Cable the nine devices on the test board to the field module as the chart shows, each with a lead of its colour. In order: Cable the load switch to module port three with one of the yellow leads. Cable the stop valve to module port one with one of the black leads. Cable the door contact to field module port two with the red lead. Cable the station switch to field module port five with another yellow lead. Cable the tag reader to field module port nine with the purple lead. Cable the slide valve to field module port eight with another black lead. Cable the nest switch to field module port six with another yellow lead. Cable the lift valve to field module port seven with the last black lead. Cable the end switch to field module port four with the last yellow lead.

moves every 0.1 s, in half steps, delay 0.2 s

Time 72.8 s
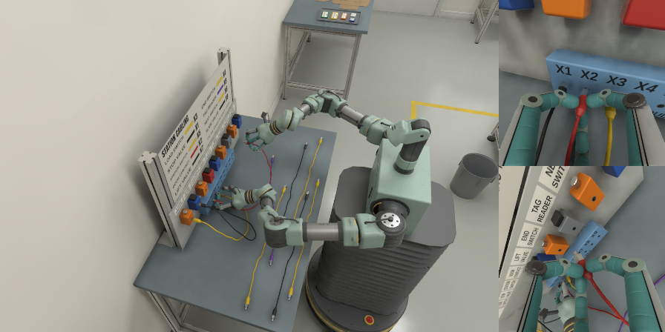C549 R490775525427567514566574488009t500493629i515506633m487506633e581750567 L452815472407536510489448585013t500515632i511494632m487493632e517764402

L497502497t500485490i483510486m518510485
L494504498t500484489i482511485m519510485
L490504499
L485504501
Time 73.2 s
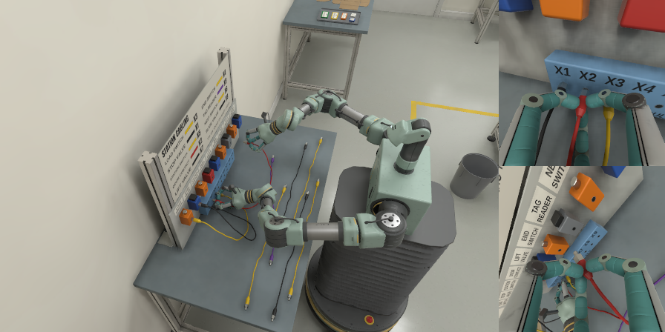C549 R490774525427567514566574488009t500493629i515506633m487506633e581750567 L452814472407535510490448585012t500515632i511494631m488493631e517764402

Rt500502500i490495493m511497493 L480504502
L478504501
L481504500
hold
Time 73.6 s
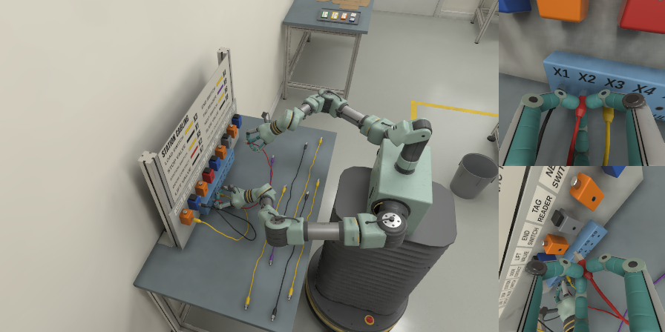C549 R490774525427567514566574488009t500493629i515506633m487506633e581750567 L450814473407535510490448585012t500514632i511493631m488493631e517764403

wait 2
L495504496
L500504494
L502504494
L504504495t500489493i486508489m514509490
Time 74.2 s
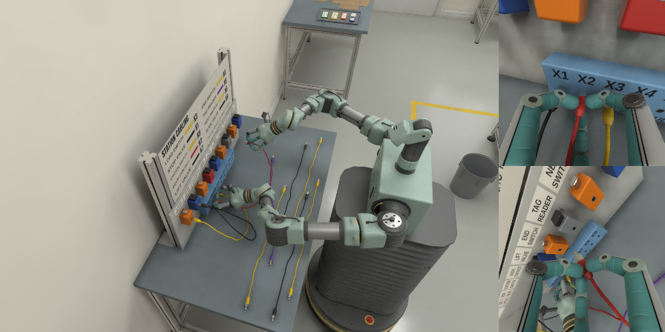C549 R490774525427567514566574488009t500493630i515506633m487507633e581750567 L450814473407535511490448585011t500514631i511493631m488493631e517764403

L504504495t500496498i494503497m505503497
L504504495t500501500i500499500m500499500
Lt500502500i502499500m499499500
Lt500503500i502498500m498498500
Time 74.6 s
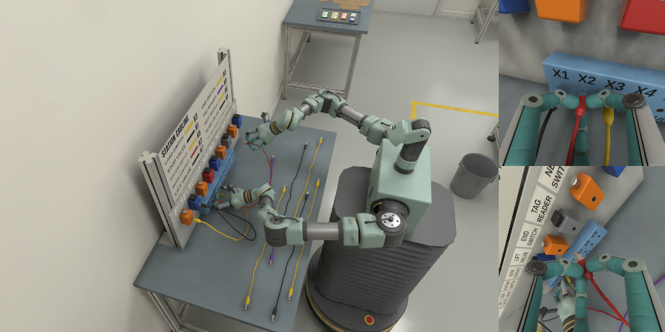C549 R490775525427567514566574487009t500493630i515506633m487507633e581750567 L450814473407535510490448585012t500515632i511494631m488493631e517764403

Lt500502499
Li501499500m499499500
Li501499500
hold
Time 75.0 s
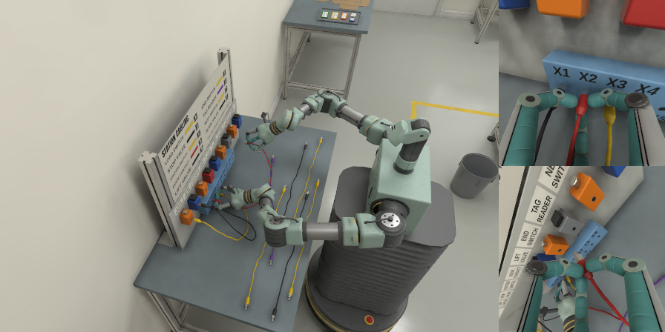C549 R490775525427567514566574488009t500493630i515506633m487507633e581750567 L450815472407536510489448585017t500518632i514492632m486491632e517764403

L505496498
L510496495500498500500i500498500
L526488492500492494500
L546476489500482487500i500499500
L572452483506474483500i501500500m499500500
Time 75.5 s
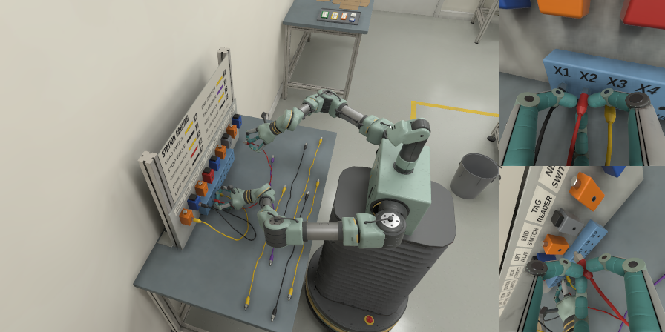C549 R490775525427567514566574488009t500493630i515506633m487507633e581750567 L451815472407536510489448585018t500518631i515492632m486491632e517764402

L592428475511470481500t500500501e496468494
L602410470520470480500i502500501m498500501e495460485
R502496494 L602398464526470480500t500501501m499499501e494448481
R497496478 L596394456532470482500e495440473
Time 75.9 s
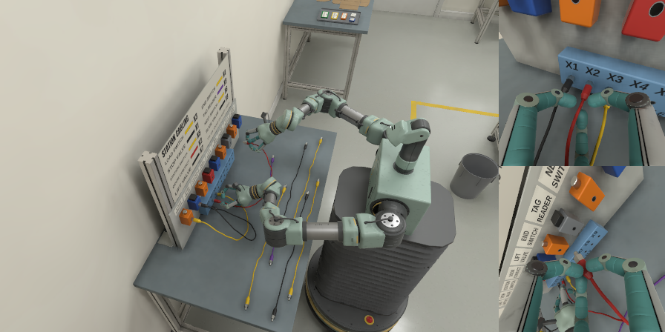C549 R490775525427567514566574488009t500493630i515506633m487507633e581750567 L462808469410544499473447580020t500518631i515491632m485491632e516760401

R492498457 L588394444533470484500
R482500424 L574400424533472484500
R477500398 L554412402533472484500
R473498380499498502500 L529432381533472484500
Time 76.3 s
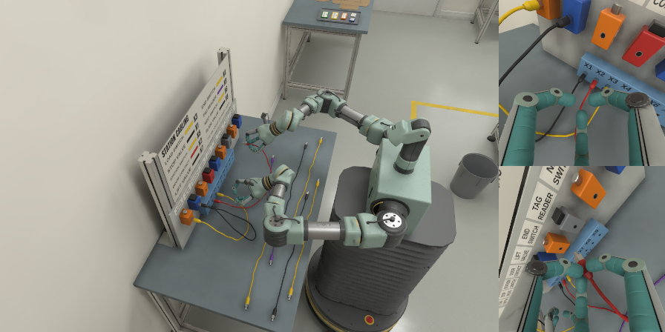C549 R490775523427567513566574488009t500493630i515506633m487507633e579750566 L476794463415553495458439567022t500519632i516491632m484490633e516752397

R473496374i489496493m510495493 L510450365535472485500
R471494371 L495464358535470485500
R471494373501500503500 L486470355533472484500
R464496373 L481474355534472482500
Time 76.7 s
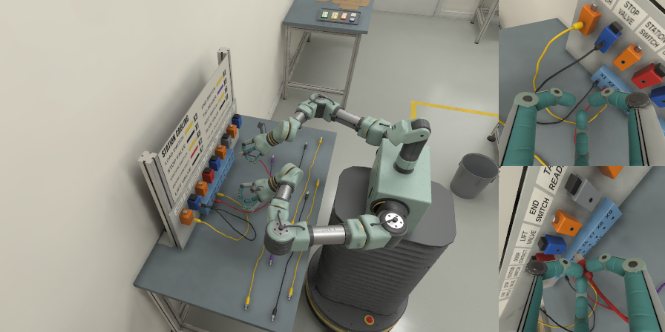C549 R485775504426567513565575488009t500493630i515506633m487506633e566748551 L482782443422562493442432545022t500519632i516491632m484490633e518741375

R457502381 L477474354533472484500
R439516404499500502500 L480476366533472484500
R420528433 L482478383533474486500
R412538473 L486484414530476487500
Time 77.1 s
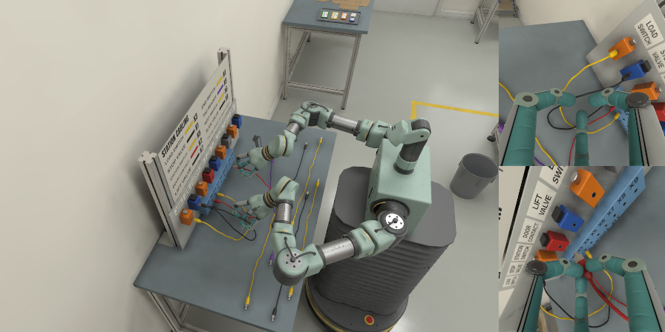C549 R478775483426566513565575488009t500493630i515506633m487506633e557746534 L479779420429570494431431521022t500519632i516491632m484490633e527742351

R416538502499498504500 L490490444525480490500
R435530517 L495494471515486493500
R455520518 L500496487508494496500
R477508511
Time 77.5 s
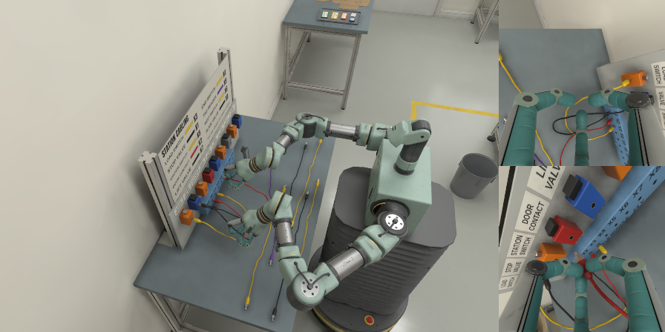C549 R466780477426566513565575488009t500493630i515506633m487506633e553750525 L477777406434575497425434503022t500519632i516491632m484490633e533743341

hold
L504496501
hold
hold
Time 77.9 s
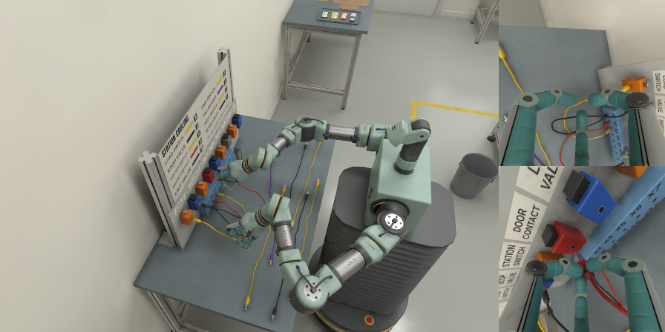C549 R460783479425565512564576488009t500493630i515506633m487506633e553752523 L476777405435576498424435498022t500519632i516491632m484490633e535744339

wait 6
R505496504 L504496506
hold
R505496504
hold
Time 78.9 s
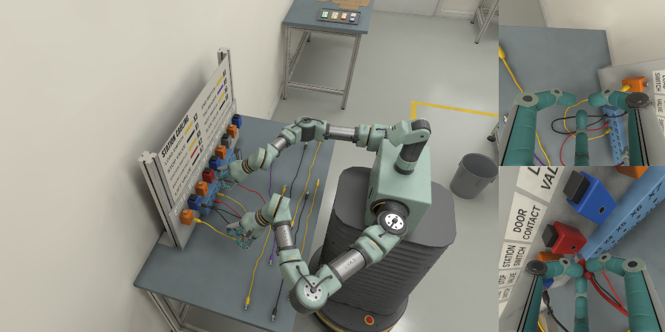C549 R460783479425565512564576488009t500493630i515506633m487506633e553753523 L477777405435576498424435498022t500519632i516491632m484490633e534743340

Rt500503498
R504496501
hold
hold
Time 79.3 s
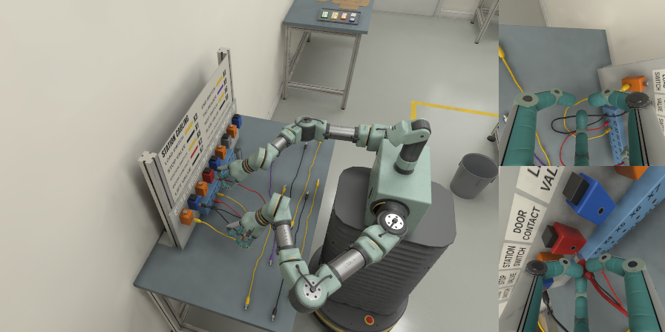C549 R460783480425565512564576488009t500493630i515506633m487506633e553753523 L477777405435576498424435498022t500519632i516491632m484490633e534743340

hold
R499496504501502503500
R494496506502502505500
R492498506
R494498504
R496498505
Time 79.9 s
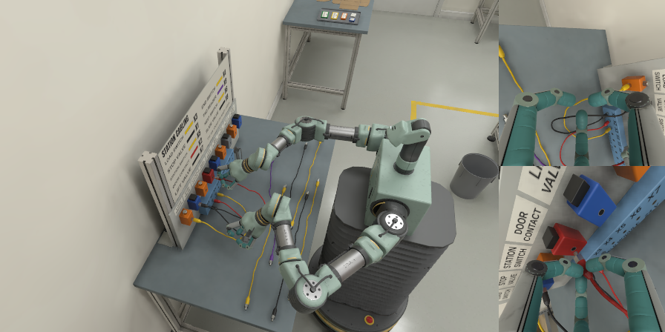C549 R459783480424564513563577488009t500493630i515506633m487506633e553753523 L477777405435576498424435498022t500519632i516491632m484490633e534743340

R496496505
R494496504
R495496502
R495496502
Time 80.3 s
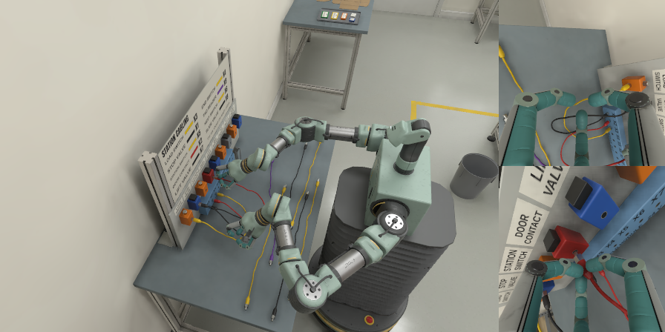C549 R458783481424563514562578488009t500493630i515506633m487506633e553753523 L477777405435576498424435498022t500519632i516491632m484490633e534743340

R494496504
hold
hold
Ri490495493
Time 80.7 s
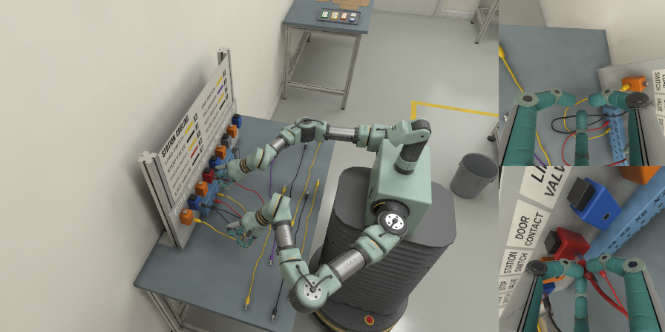C549 R457783481424563514562578488008t500494629i515507633m487506633e552753522 L477777405435576498424435498022t500519632i516491632m484490633e534743340

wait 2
R501496503503504510500t500505497i485492488m515493489
R499496504504508518500t500510493i479489482m520490483
R499496504508512526500m521490482
R499494504507512528500t500507495i483491487m517492487
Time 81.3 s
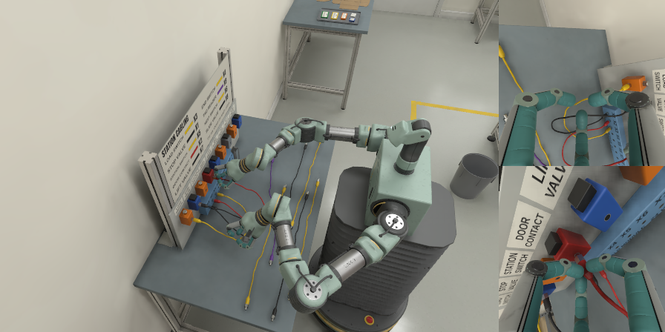C549 R456783481423563514562578488008t500494629i515507633m487506633e552753522 L477777405435576498424435498022t500519632i516491632m484490633e534743340

R501494503507512528500t500501500i494496496m506497496
R504494501507512528500t500497502i501499500m500500499
R508496501507512528500t500495502i502500500m498500499
R511500500508510526500t500494502i504501500m497501500
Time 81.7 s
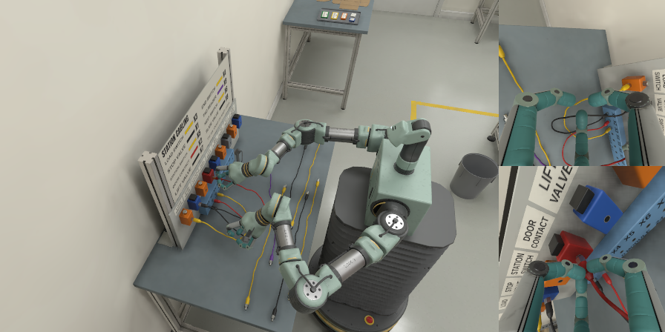C549 R456782481417551521550586488007t500497627i514508633m487507633e553756522 L477777405435576498424435498022t500519632i516491632m484490633e534743340

R511508500505508521500t500494501i504502500m496502500
R506514502t500490502i504503500m497503500
R503520503502504507500t500490503i501502500
R499520504501502504500t500502503i494498499m505498500
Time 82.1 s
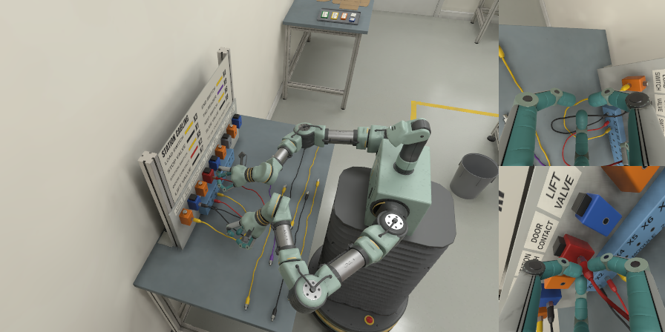C549 R457782481412538528536592489015t500491629i518508633m484508633e553761521 L477777405435576498424435498022t500519632i516491632m484490633e534743340

R499514504t500503502i494498499m505498500
Rt500504501
R499504504t500497500i495498500m505497500
Rt500502499i497498498m504498498
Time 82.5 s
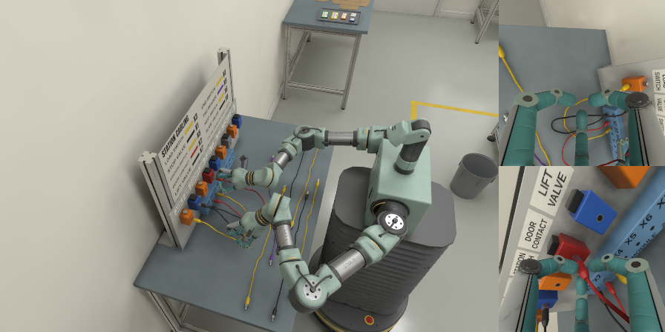C549 R456785482411534529533594489015t500486633i515508633m486508633e553764520 L477777405435576498424435498022t500519632i516491632m484490633e534743340

Rt500509494i489494492m511494491
Rt500515490i483490485m516491485
Rt500517488i482489483m518489483
Rt500516489i483489485m517489485
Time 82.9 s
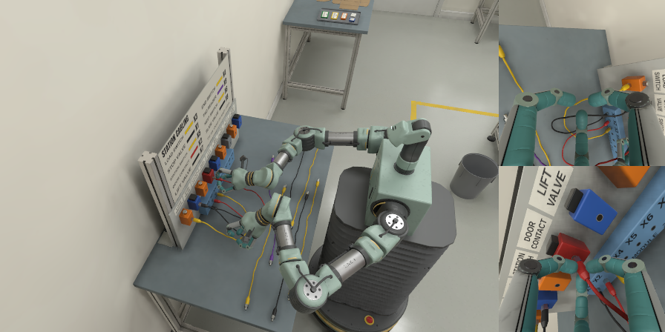C549 R456785482411534529532594489013t500485632i513508632m488507632e553764520 L477777405435576498424435498022t500519632i516491632m484490633e534743340

hold
R503504503m517490486
R499504504
R496504505
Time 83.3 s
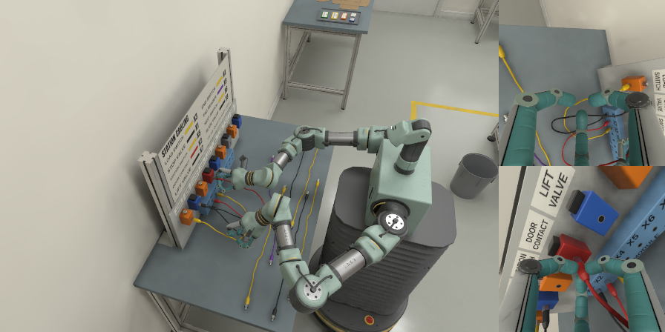C549 R456785482410534529532594489011t500486632i512507631m489506631e553763520 L477777405435576498424435498022t500519632i516491632m484490633e534743340

R491504507
R488504509
R484506509
R481506510t500515490i484489488m516490487 L499498502
hold
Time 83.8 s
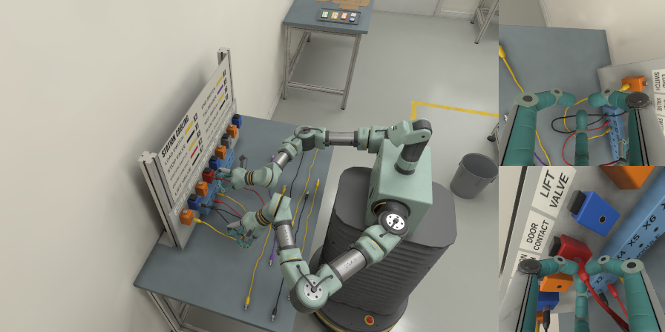C549 R455785482410534529532594489011t500486631i512507630m489506631e553763519 L477777405435576498424435498022t500519632i516491632m484490633e534743340

hold
R491508507i483490487m518490486
hold
hold
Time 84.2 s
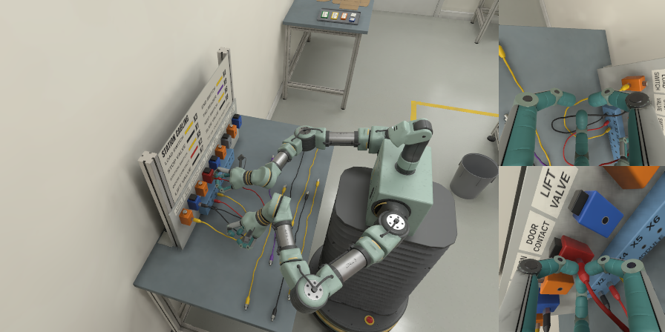C549 R454785482410534529532594489011t500486631i512507630m489506631e553763519 L477777405435576498424435498022t500519632i516491632m484490633e534744340

hold
R497508508 L502492501499496496500
R502508505 L504482501501490490500
R504508506 L510468497502484488500
R507508505t500512493i487492490m514492489 L516460491502478488500
Rt500504498i495497497m505497497 L524464479502476488500
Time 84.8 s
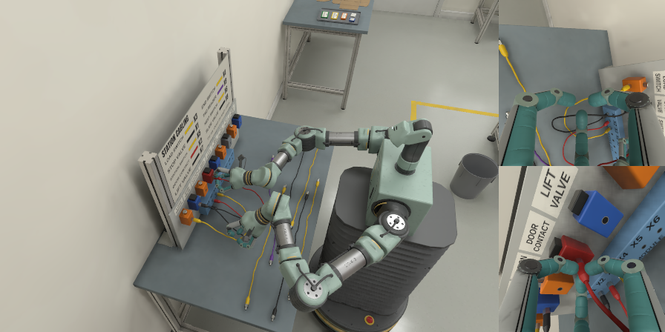C549 R454785482410533529532594489011t500486631i511507630m489506631e553763519 L477775405438579496421438495022t500519632i516491632m484490633e533741341

Rt500500499i500501500m500501500 L526474469502474488500
R505506504t500498499i501501500m499502500 L525492460501474490500
R509502503t500498500i502502500m498502500 L522504457501474490500
R520496498496500488500t500499500 L520516456501474490500
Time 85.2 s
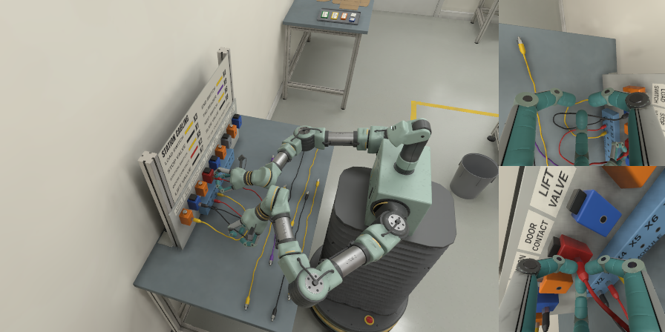C549 R454785482411534529532594489013t500484632i513507631m487506631e553763519 L480771401444582490419443485022t500519632i516491632m484490633e534736342

R532486494493500476500i501501500 L520518456501472490500
R551474486489500464500t500501499 L520524456501472492500
R569464480486500457500m499501500 L519526458500472494500
R580460473484502454500t500499500i501501501m498501500 L519530458499472496500
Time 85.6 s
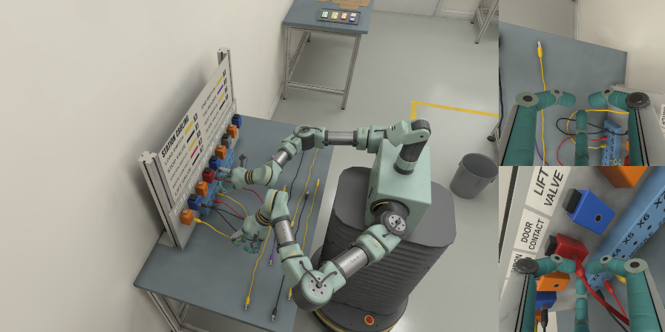C549 R457785482413541528539591487017t500482632i514508631m486507631e553763520 L483774394451585483419448472022t500519632i516491632m484490633e536735339

R584464473483504452500t500499501i502501502m498502501 L517530459499472497500
R588472474483510453500 L516530461497472501500
R592486480482518455500 L515530463495472502500
R595498489482528462500 L515532463494472504500
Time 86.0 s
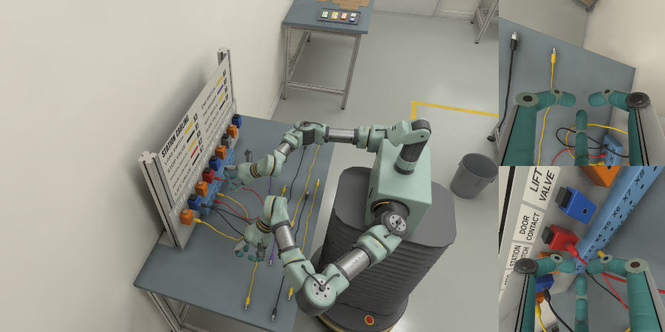C549 R469781478427563525560577479020t500482632i515509632m484509632e552756521 L486779386456586476424450460022t500519632i516491632m484490633e539735336

R594510497484534469500 L515534465494474504500t500504500i504498500m496498500
R592522505485542476500 L515536465494474506500t500505500i505497500
R590530511488546481500 L513538469493476508500m496498500
R588536514491548484500 L513540471490476509500
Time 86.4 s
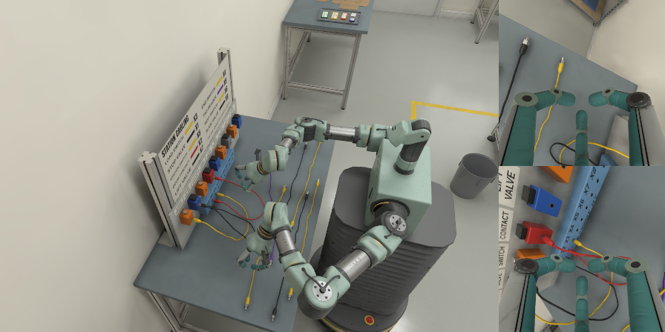C549 R484781476445579527570561463021t500481632i516509632m484509632e552750520 L488785380458585467432447450025t500521632i518490632m482490633e540736335

R586540516492550487500t500496500i504502500m496502500 L509542474490476509500
R585544517494550487500t500495500i505503500m495503500 L508546477490476511500
R583546519495550490500 L507548479490476511500
R582544521499550491500 L506550483490476511500
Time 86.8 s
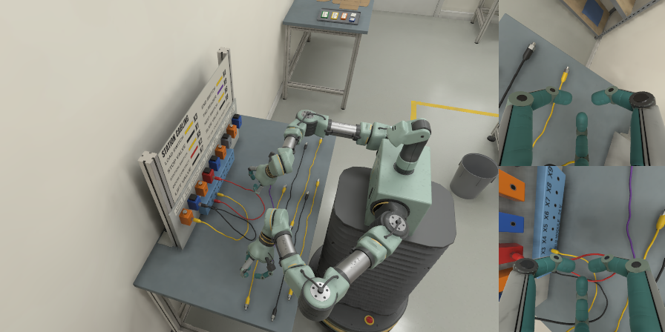C549 R500789478462585535561552440027t500478632i518511632m481511632e553741521 L490793374460580456443440443032t500524632i521488632m479488633e539739335

R581544518502550494500 L505550487490476511500
R581544518505550498500 L501552490490480509500
R579548517509550499500 L501552492493484508500
R577552521510548501500 L500552494496490505500
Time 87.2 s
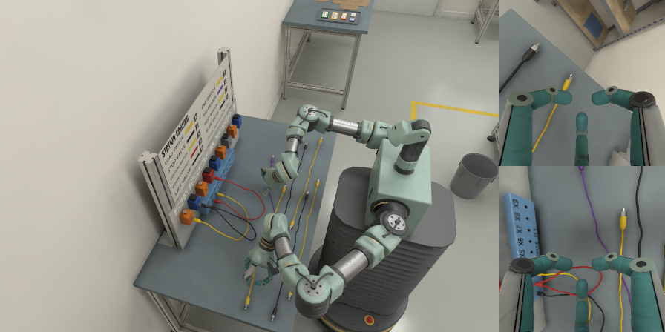C549 R513796481475586544544551426032t500476632i521512633m479512632e553734520 L490801371461575446454434440032t500524632i521488633m479488633e536741338

R574556526514546503500 L499552496499494504500
R564562529518546504500 L501552498
R552568533520546505500 L499550497
R535566534520544505500 L501546498
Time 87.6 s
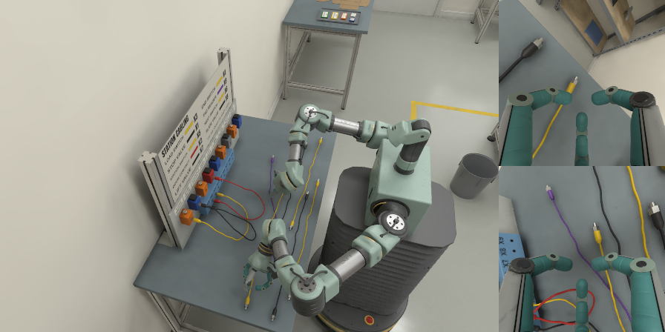C549 R524804485486583554525555421032t500476632i521512633m479512632e553731517 L490809370462573443459432439032t500524632i521488633m479488633e534744340

R520562533520544505500 L499540497
R510546527516538503500e490536469 L501530498
R506534519514532503500 L501518498
R504518512508520503500
